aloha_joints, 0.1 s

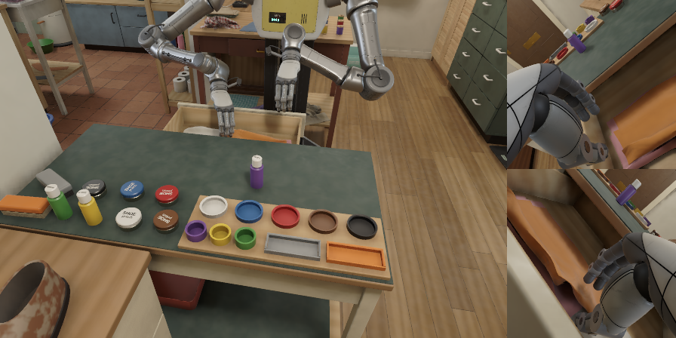R joints 20 58 -42 127 -164 55 -136, 502 -187 726, 28 1 -96, 88 40 26, 41, tips 14 22 134, 25 79 135, 6 79 135, -11 80 131. L joints 42 24 -70 132 0 -113 78, 491 14 843, 18 5 -98, -98 7 -18, 40, tips 14 -23 135, 25 -79 136, 6 -79 136, -11 -80 131. Torso joints 650. Base. Camera 1506 62 1376, -77 -11 -63, -15 99 0
[0.730, 0.418, -1.229, 2.312, -0.008, -1.966, 1.356, 0.38, 0.014, -0.023, 0.135, 0.025, -0.079, 0.136, 0.006, -0.079, 0.136, -0.011, -0.080, 0.131, 0.342, 1.004, -0.739, 2.211, -2.862, 0.956, -2.371, 0.39, 0.014, 0.022, 0.134, 0.025, 0.079, 0.135, 0.006, 0.079, 0.135, -0.011, 0.080, 0.131, 0.650, 0.000, 0.000, 0.000]

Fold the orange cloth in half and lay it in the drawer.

[0.731, 0.418, -1.229, 2.312, -0.007, -1.967, 1.356, 0.39, 0.014, -0.023, 0.135, 0.025, -0.080, 0.136, 0.006, -0.079, 0.135, -0.011, -0.079, 0.131, 0.320, 0.991, -0.718, 2.204, -2.863, 0.949, -2.393, 0.39, 0.014, 0.023, 0.134, 0.025, 0.080, 0.135, 0.006, 0.079, 0.135, -0.011, 0.080, 0.131, 0.649, 0.000, 0.000, 0.000]
